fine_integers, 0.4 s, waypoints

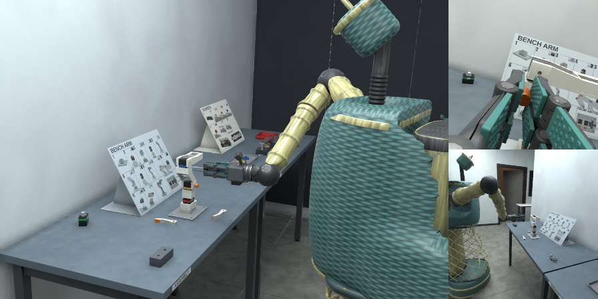R 712 -147 222, 96 29 -3, 29 -96 0, 11. Base. Camera -381 1289 764, 56 -79 -25, -81 -59 3
71187,-14664,22196,-20981,-3062,-20280,1082,0,0,0

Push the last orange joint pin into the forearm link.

71762,-16975,22743,-20851,-2567,-20901,42,0,0,0
